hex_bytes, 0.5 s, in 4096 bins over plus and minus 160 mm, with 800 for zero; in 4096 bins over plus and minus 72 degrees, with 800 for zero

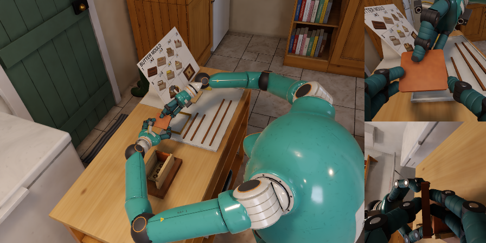R -148 857 933, -77 39 -50, 14 87 48, 4, tips 0 -10 144, 12 11 146, -12 11 146. L -159 873 891, 32 30 90, 90 20 -38, 59, tips 0 37 145, 12 -37 147, -12 -41 147. Base. Camera 1855, -5 69 72, 100 7 0

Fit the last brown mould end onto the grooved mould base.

800800800800800800FFF8008008008008008008008008007FF8057CD7FF7EE80965480091D81B8007138118006EF80E800800800
